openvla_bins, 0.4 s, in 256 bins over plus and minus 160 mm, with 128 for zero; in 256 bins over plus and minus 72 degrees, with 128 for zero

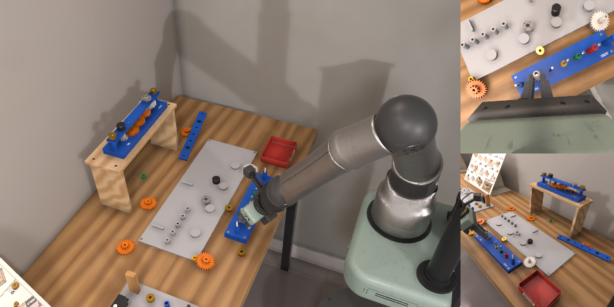R 42 170 1269, -36 38 85, 71 -48 51, 12. Camera 1025, -2 -74 -67

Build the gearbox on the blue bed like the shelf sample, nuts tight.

128 131 130 128 128 128 0
